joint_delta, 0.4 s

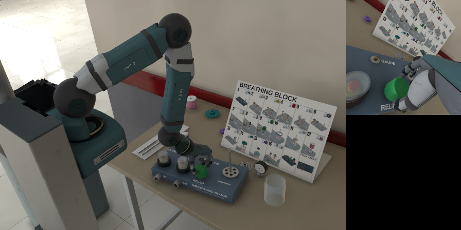R joints 27 63 133 -53 0, 397 -154 97, 0 0 -100, 89 -45 0, 32, tips 7 13 125, 23 76 126, 6 44 69. Torso joints 871. Base. Camera -354 -816 996, 58 61 -54, 66 -74 -12

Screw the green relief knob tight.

R500500500500500477t493518500i508483498m500500499 B500500500
